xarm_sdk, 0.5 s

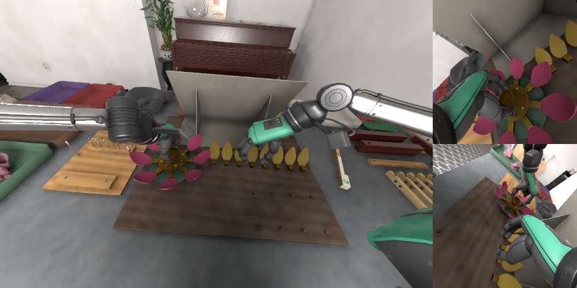R 384 -226 117, 0 0 -100, 40 91 0, 33, tips 15 23 125, 24 71 126, 6 71 125, -10 40 66, -21 40 59. L 502 0 79, 1 0 -100, -92 39 0, 38, tips 16 -19 124, 24 -72 125, 7 -72 125, -10 -42 56, -22 -41 51. Base. Camera 172 -27 430, 67 -25 -70, -29 -95 6
right.set_servo_cartesian([384.0, -225.8, 116.5, 180.0, 0.1, 156.2])
right.set_gripper_position(294)
right.move_thumb(15.0, 22.7, 124.9)
right.move_index(24.2, 71.2, 125.6)
right.move_middle(5.9, 70.7, 124.9)
right.move_ring(-9.9, 40.1, 65.9)
right.move_little(-21.4, 39.5, 59.1)
left.set_servo_cartesian([502.1, 0.1, 79.2, -179.7, 0.2, -113.2])
left.set_gripper_position(338)
left.move_thumb(15.8, -18.8, 124.2)
left.move_index(24.3, -71.7, 125.4)
left.move_middle(6.6, -72.3, 125.1)
left.move_ring(-10.0, -42.1, 56.0)
left.move_little(-22.0, -41.5, 51.0)
base.move(0.0, 0.0, 0.0)

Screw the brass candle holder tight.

right.set_servo_cartesian([384.1, -225.4, 116.5, 180.0, 0.1, 156.2])
right.set_gripper_position(295)
right.move_thumb(14.9, 22.0, 124.8)
right.move_index(24.1, 71.2, 125.6)
right.move_ring(-9.9, 40.1, 65.4)
right.move_little(-21.2, 39.5, 59.1)
left.set_servo_cartesian([501.3, 1.3, 77.7, -180.2, 0.2, -145.1])
left.set_gripper_position(205)
left.move_thumb(14.8, -33.3, 121.3)
left.move_index(23.3, -63.5, 124.3)
left.move_middle(6.4, -64.8, 122.9)
left.move_ring(-10.8, -43.6, 55.3)
left.move_little(-21.5, -41.1, 51.6)
base.move(-0.2, 0.1, 0.0)
